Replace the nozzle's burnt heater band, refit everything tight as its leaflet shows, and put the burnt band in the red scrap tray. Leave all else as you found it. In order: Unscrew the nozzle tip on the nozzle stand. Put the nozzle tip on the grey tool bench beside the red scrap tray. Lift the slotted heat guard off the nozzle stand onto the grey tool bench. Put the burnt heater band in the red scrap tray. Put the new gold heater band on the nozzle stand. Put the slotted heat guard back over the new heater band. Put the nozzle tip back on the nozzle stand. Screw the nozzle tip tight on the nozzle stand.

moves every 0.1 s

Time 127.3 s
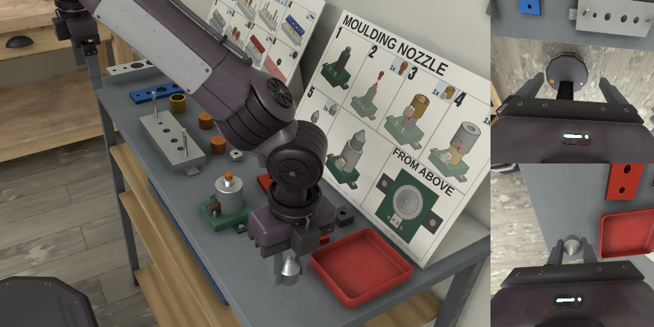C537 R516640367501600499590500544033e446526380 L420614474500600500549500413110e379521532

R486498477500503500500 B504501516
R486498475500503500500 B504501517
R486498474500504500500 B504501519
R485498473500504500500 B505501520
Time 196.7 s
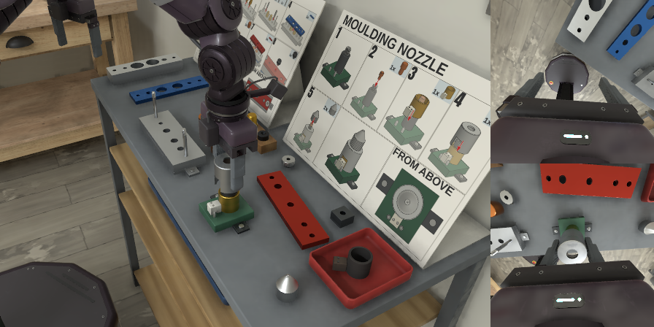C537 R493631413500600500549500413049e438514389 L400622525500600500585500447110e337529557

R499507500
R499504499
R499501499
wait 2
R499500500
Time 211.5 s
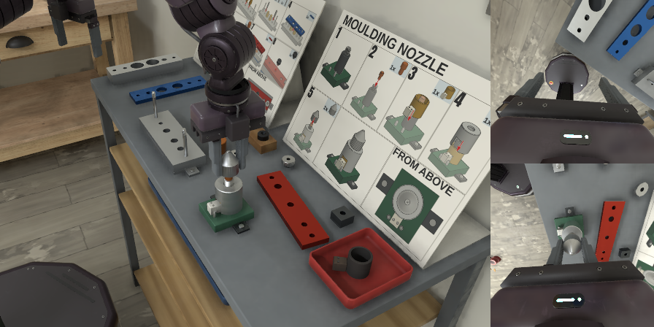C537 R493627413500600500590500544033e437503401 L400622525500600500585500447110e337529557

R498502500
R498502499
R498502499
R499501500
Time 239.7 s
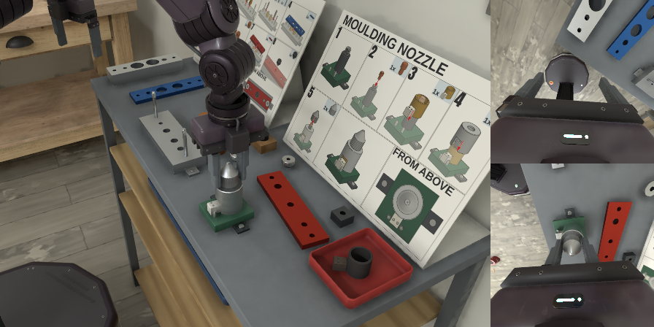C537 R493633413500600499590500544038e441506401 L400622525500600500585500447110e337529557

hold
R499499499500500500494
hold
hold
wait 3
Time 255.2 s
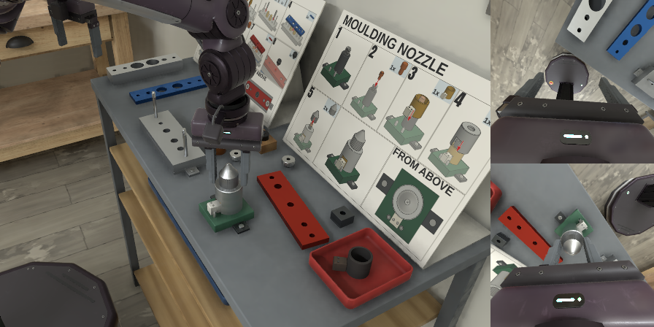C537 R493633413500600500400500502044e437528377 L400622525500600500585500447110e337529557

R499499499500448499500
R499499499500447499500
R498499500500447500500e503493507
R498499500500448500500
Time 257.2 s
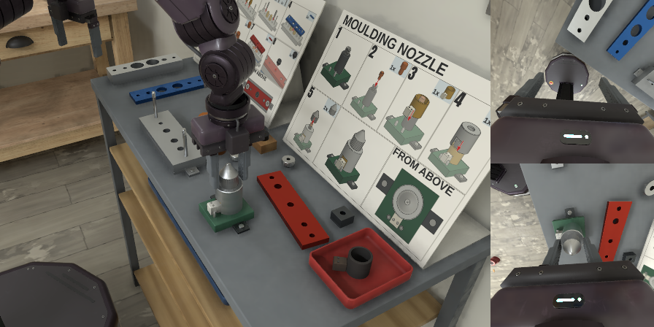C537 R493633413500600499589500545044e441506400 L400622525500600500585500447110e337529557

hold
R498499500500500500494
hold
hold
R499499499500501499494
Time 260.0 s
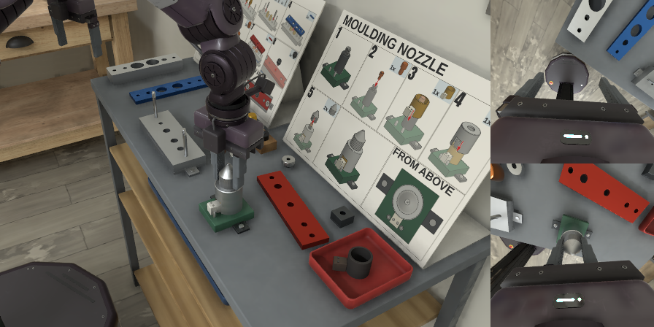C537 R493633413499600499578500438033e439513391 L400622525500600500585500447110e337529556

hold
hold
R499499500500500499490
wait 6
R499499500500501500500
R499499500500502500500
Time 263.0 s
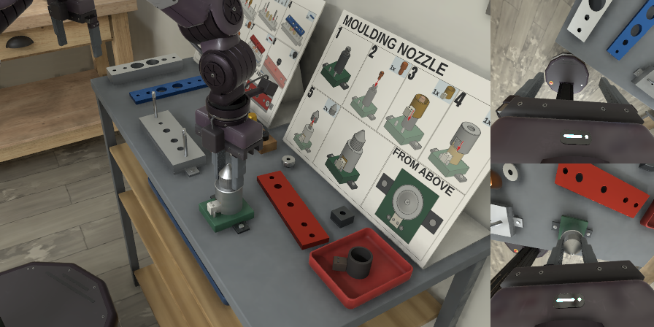C537 R493633413499600499573500432033e439514390 L400622525500600500585500447110e337529557

R499499500500504500500
hold
hold
R499499500501503499500
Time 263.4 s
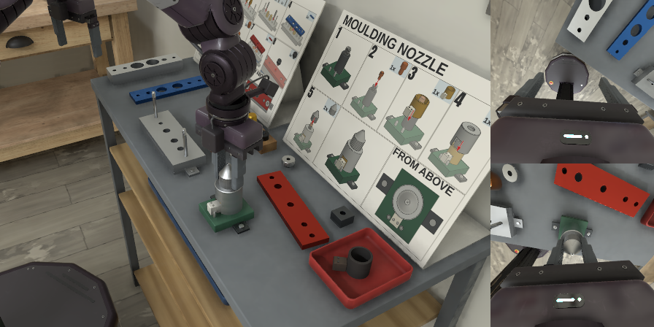C537 R493633413499600499572500431033e439514390 L400622525500600500585500447110e337529557

R499499500501504499500
hold
R498499500500503500500
R498499500500503500500
R498499500500504500500
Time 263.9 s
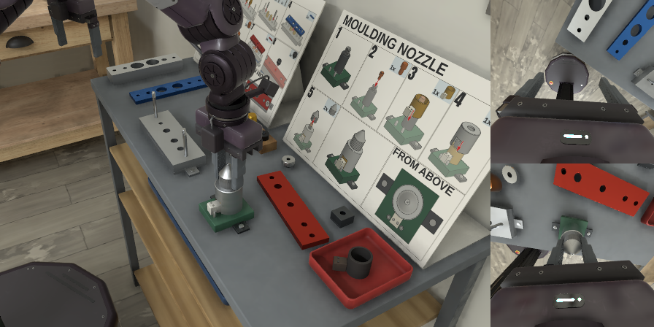C537 R493633413499600499571500430033e439514390 L400622525500600500585500447110e337529557

hold
hold
R499499500500504500500
hold
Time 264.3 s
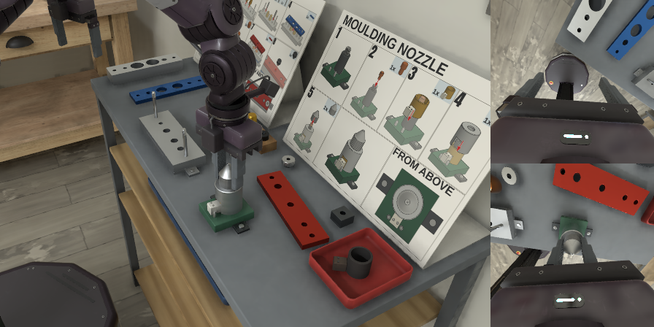C537 R493633413499600499570500429033e439514390 L400622525500600500585500447110e337529557

hold
hold
R499499500500504500500
hold
hold
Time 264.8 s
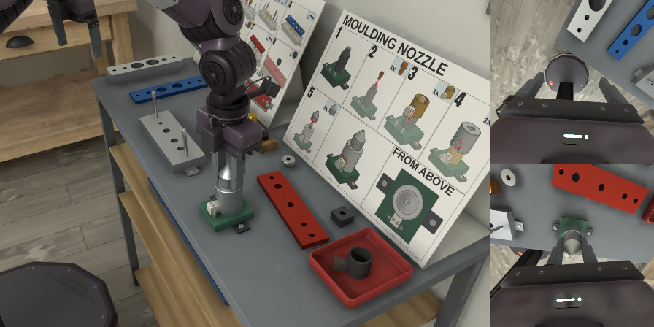C537 R493633413499600499568500427033e439514390 L400622525500600500585500447110e337529557

R498499499500503499500
R498499499500504499500
hold
R498499500500504500500
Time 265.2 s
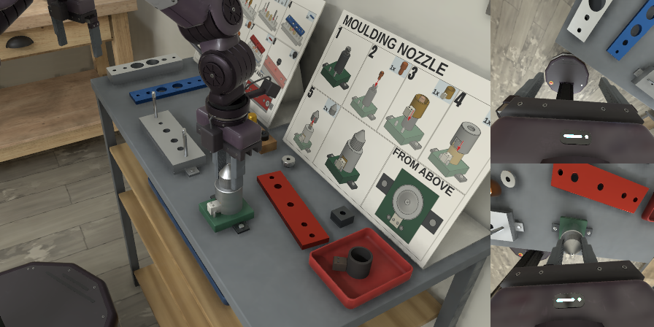C537 R493633413500600499567500426033e439514389 L400622525500600500585500447110e337529557

R498499500500505500500
R498499500500505500500
R498499500500505500500
R499499500500505500500
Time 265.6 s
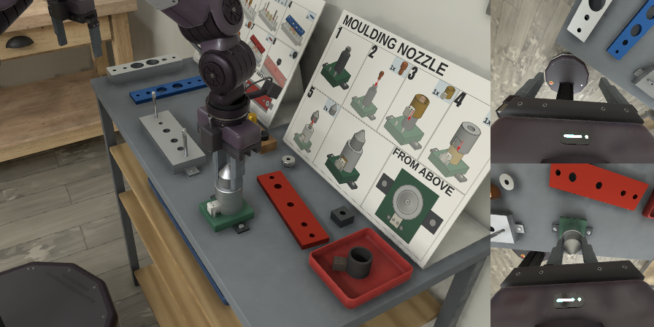C537 R493633413499600499564500424033e439514389 L400622525500600500585500447110e337529557

R499499500500504500500
R499499500500504500500
R499499500500505500500
R499499499500505499500
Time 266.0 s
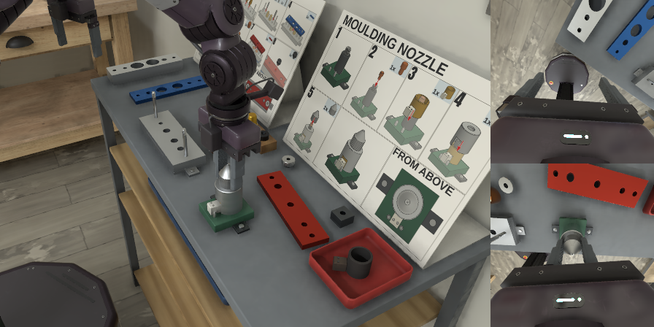C537 R493633413499600499561500420033e439515389 L400622525500600500585500447110e337529557

R498499499500505499500
R498499499500504500500
R498499499500504500500
R498499499500505500500
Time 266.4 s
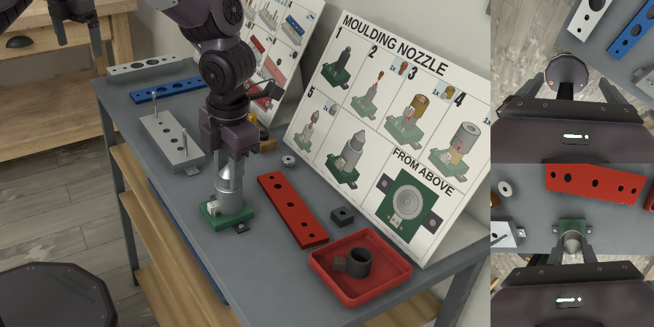C537 R493633413499600500557500418033e439515388 L400622525500600500585500447110e337529557

R498499500500505500500
R499499500500504500500
R499499500500504500500
R499499500500504500500
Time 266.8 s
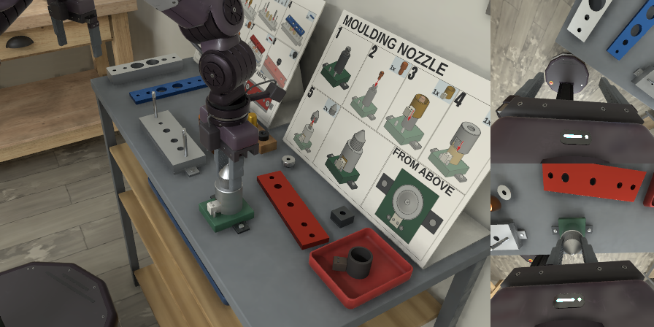C537 R493633413499600499553500416033e439515388 L400622525500600500585500447110e337529557

R499499500500504500500
R499499500500504499500
R499499500500504499500
R498499500500504500500
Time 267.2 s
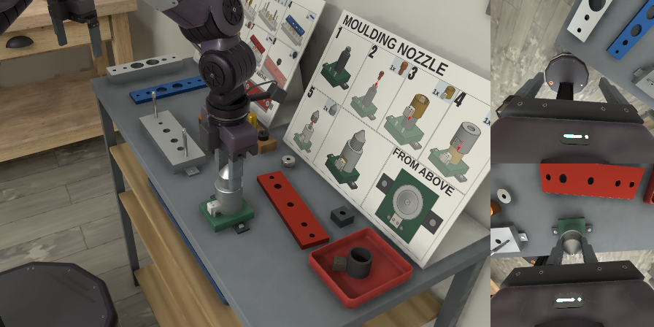C537 R493633413499600500550500413033e439515388 L400622525500600500585500447110e337529557

R498499499500504500500
R498499500500504500500
R498499500500504500500
R499499500500504500500
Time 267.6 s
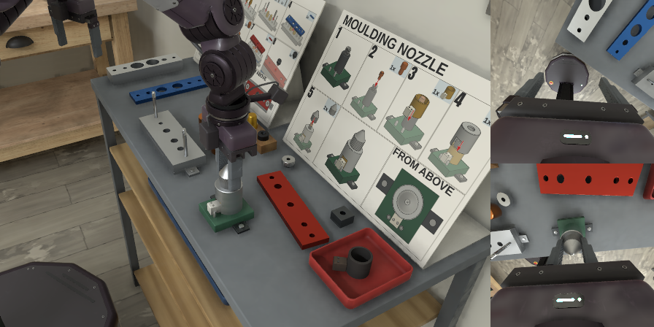C537 R493633413499600500546500411033e439515388 L400622525500600500585500447110e337529557

R499499500500504500500
R499499500500504499500
R498499500500504499500
R498499500500504500500
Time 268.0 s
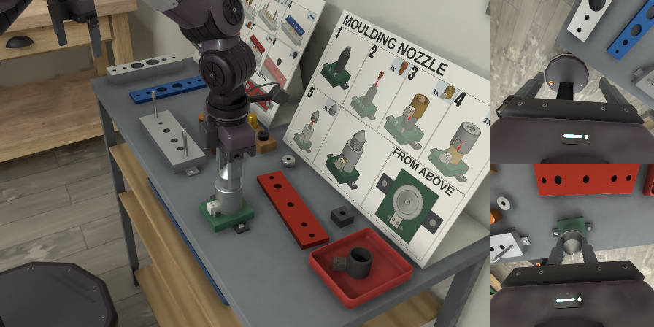C537 R493633413500600500542500409033e438516387 L400622525500600500585500447110e337529557

R498499500500503500500
R498499500500503500500
R498499500500504500500
hold
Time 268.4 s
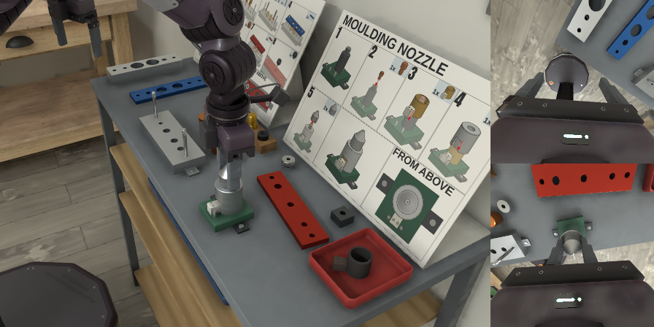C537 R493633413499600500539500408033e438516387 L400622525500600500585500447110e337529557

hold
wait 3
R498499500500502500500
R498499500500504500500
R499499500500505500500
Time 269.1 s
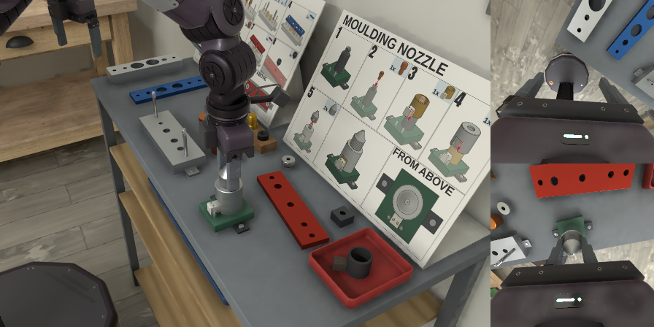C537 R493633413499600500535500406033e438516387 L400622525500600500585500447110e337529557

R499499500500505500500
R499499500500505499500
R498499500500504499500
R498499499500502500500
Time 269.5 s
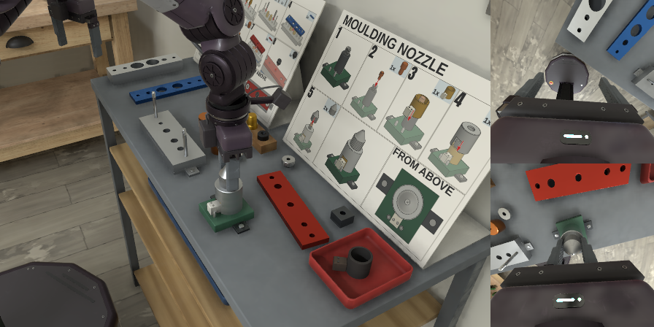C537 R493633413500600500529500404033e438517386 L400622525500600500585500447110e337529557

hold
hold
hold
hold
hold
hold
hold
R498499500500501500500
hold
hold
hold
hold
hold
hold
hold
hold
hold
hold
R498499500501501501500
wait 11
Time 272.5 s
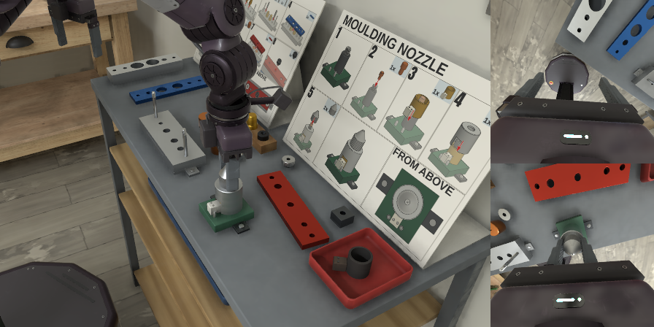C537 R493633413499600500528500404032e438517386 L400622525500600500585500447110e337529557

R498498500501503501500
R498498500501508501500
R499499500501514500500
R498499500501516500500
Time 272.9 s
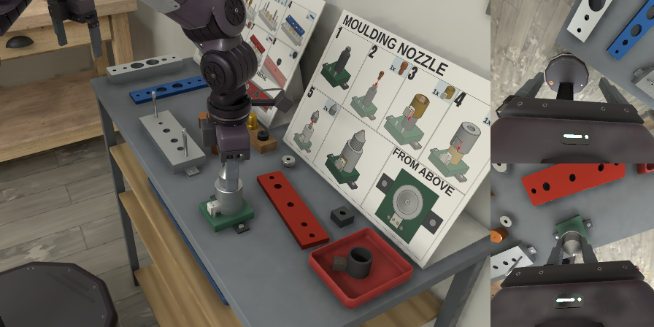C537 R493633413499600500517500401033e438517386 L400622525500600500585500447110e337529557

R498499500501512500500
R498499500501508500500
R499499500501507501500
R499499500501507500500
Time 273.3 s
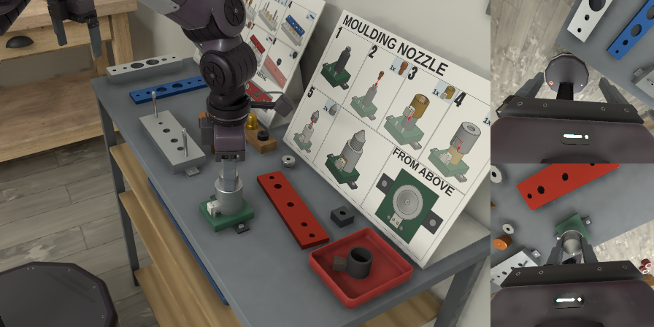C537 R493633413499600500507500400034e438518385 L400622525500600500585500447110e337529557

R499499500501506500500
R499499500501506500500
R499499500501507500500
R499499500501507500500
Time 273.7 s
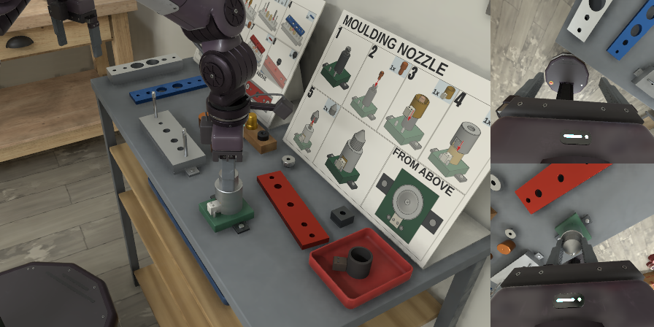C537 R493633413499600501498501400034e438519385 L400622525500600500585500447110e337529556

R499499500500508500500
R499499500500511500500
R499499500501515500500
R499499500501516500500
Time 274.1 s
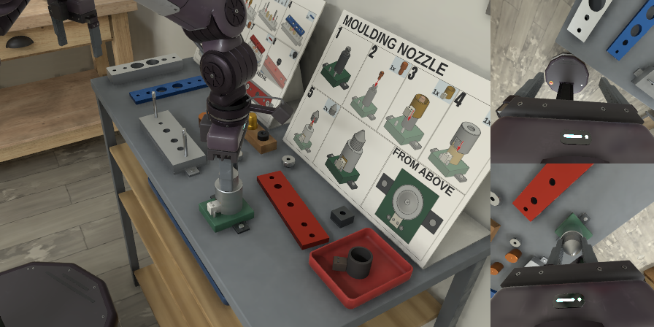C537 R493633413499600501479500402033e438520384 L400622525500600500585500447110e337529557

R498499500501515500500
R499499500501515500500
R499499500501514500500
R499499500501509499500
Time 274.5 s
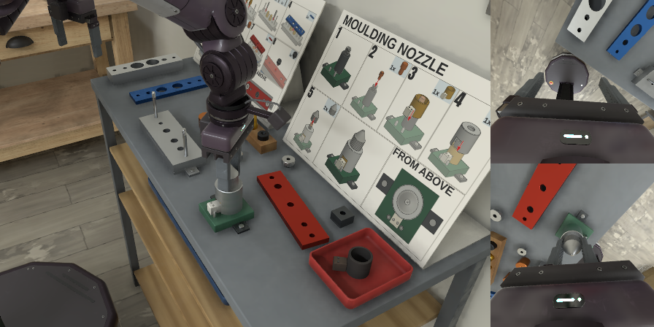C537 R493633413499600501462500407033e438521383 L400622525500600500585500447110e337529557

hold
hold
R499499500501502500517e503492509
hold
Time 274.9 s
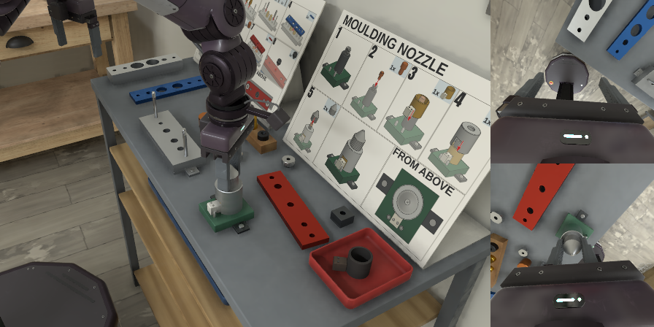C537 R493633413499600501461501408033e438519384 L400622525500600500585500447110e337530557

hold
hold
hold
hold
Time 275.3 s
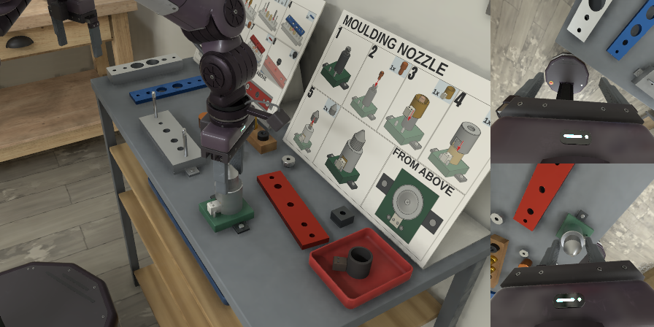C537 R493633413499600502460501408050e438518385 L400622525500600500585500447110e337530556

hold
hold
hold
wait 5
R498495500500500500460
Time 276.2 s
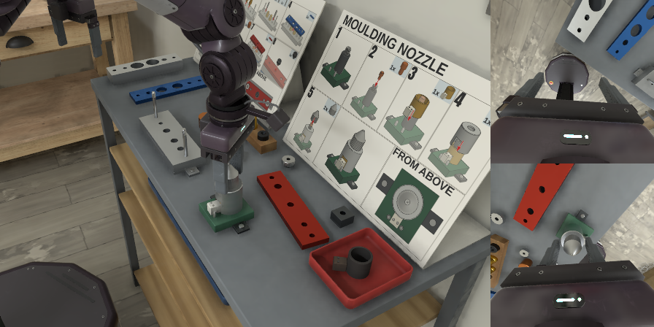C537 R493633413499600502460501409050e438518384 L400622525500600500585500447110e337530556

R498490500500500500460
R499484500499499500460
R499479500
R498475499
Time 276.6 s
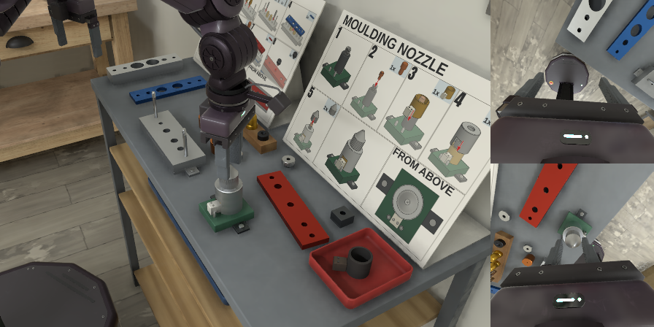C537 R493625413499600501460500408030e435516385 L400622525500600500585500447110e337530556

R497473498500500500485
R496475494e488496496
R493480488499500500518e487502490
R489486481e484508485
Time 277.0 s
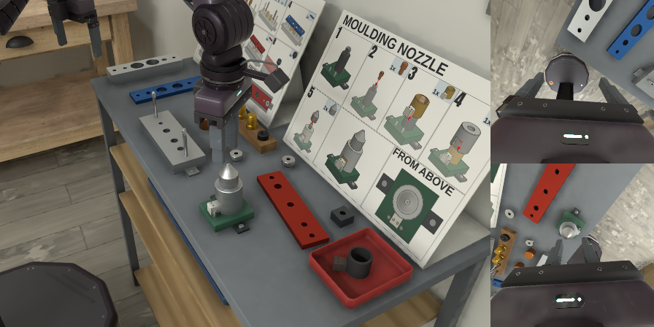C537 R491615409500600500461500408041e428513383 L400622525500600500585500447110e337529556

R486490477500500500521e482512482
R485492476e481514481
R485493475500500500520
R485493475e482502493
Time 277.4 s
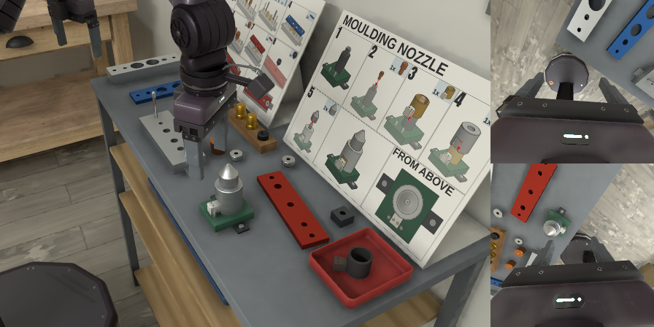C537 R485612398500600500460500408075e419518376 L400622525500600500585500447110e337529556

R486492477500500500521e483513487
R487492479e486527480
R488494481499501500521e490532481
R492496486e496524488
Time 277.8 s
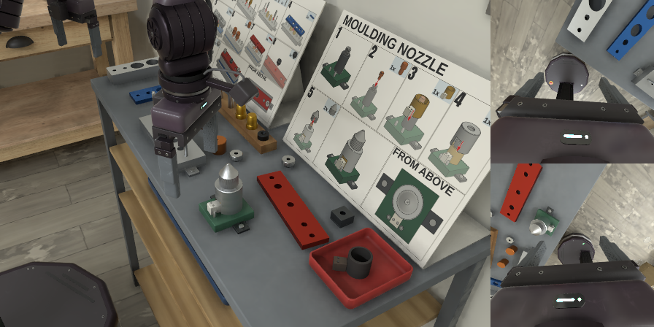C537 R480610389500600500460500408110e411527368 L400622525500600500585500447110e337529557

R496497492500500501500e500513494
R498498497
hold
hold
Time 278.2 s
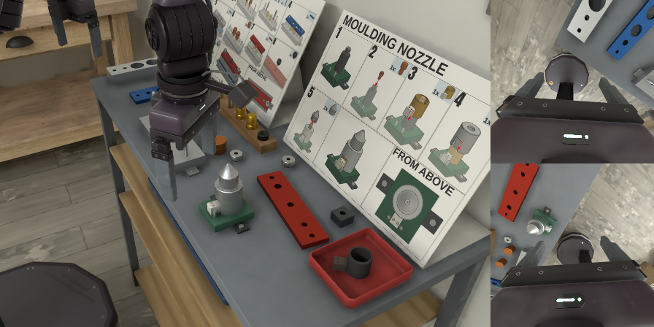C537 R480609388499600500460500408110e410531366 L400622525500600500585500447110e337529557

hold
hold
hold
hold
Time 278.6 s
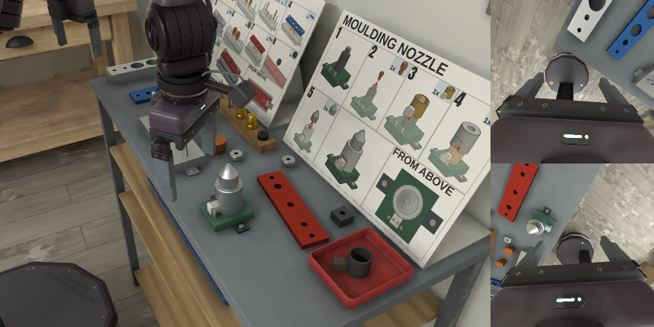C537 R480609388499600500460500408110e410530367 L400622525500600500585500447110e337529557

hold
hold
hold
hold
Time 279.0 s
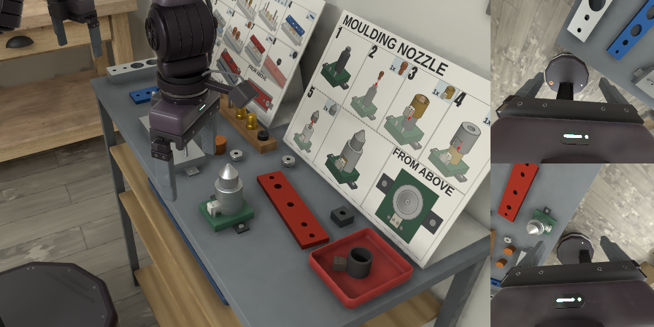C537 R480609388499600500460500408110e410530367 L400622525500600500585500447110e337529557

done
